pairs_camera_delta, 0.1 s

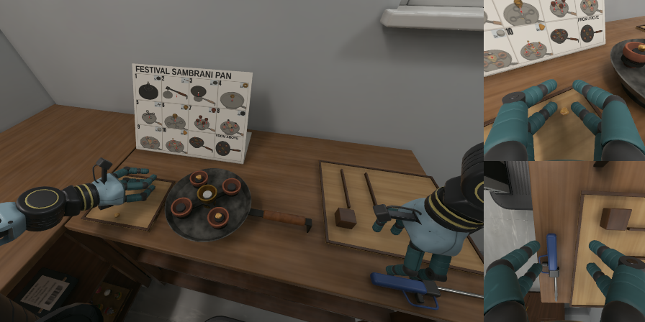R 300 172 374, 0 70 71, 17 -70 69, 66, tips 19 -41 132, 19 41 131, -19 41 131, -19 -41 131. L -278 56 560, 54 -18 83, 80 43 -42, 20, tips 19 19 131, 19 -18 131, -19 -18 131, -19 18 131. Base. Head 12 45. Camera 491, 0 -71 -71

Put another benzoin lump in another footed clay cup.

R: position x=+0 y=+0 z=+0 grip=+1 thumb thumb_x=+0 thumb_y=+0 thumb_z=+0 index index_x=+0 index_y=+0 index_z=+0 middle middle_x=+0 middle_y=+1 middle_z=+0 ring ring_x=+0 ring_y=-1 ring_z=+0 | L: position x=+2 y=+6 z=+8 grip=+2 thumb thumb_x=+0 thumb_y=+1 thumb_z=+0 index index_x=+0 index_y=-1 index_z=+0 middle middle_x=+0 middle_y=-1 middle_z=+0 ring ring_x=+0 ring_y=+1 ring_z=+0 | base forward=+0 left=+0 turn_left=+0.0
